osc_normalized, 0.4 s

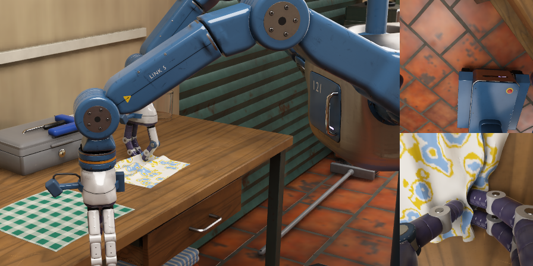R 506 -398 16, 0 0 -100, 69 -72 1, 3, tips 0 -11 144, 12 9 145, -12 9 145. L 660 225 70, 0 0 -100, 0 -100 0, 126, tips 0 75 145, 12 -74 147, -12 -74 147. Camera 717 1200 567, -21 -93 -29, -98 22 1

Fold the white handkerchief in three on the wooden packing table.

[0.011, -0.006, 0.001, 0.000, 0.000, 0.000, 0.85, 0.000, -0.018, 0.007, 0.000, 0.019, 0.006, 0.000, 0.024, 0.005, 0.000, 0.000, 0.000, 0.000, 0.000, 0.000, -1.00, 0.000, 0.000, 0.000, 0.000, 0.000, 0.000, 0.000, 0.000, 0.000]
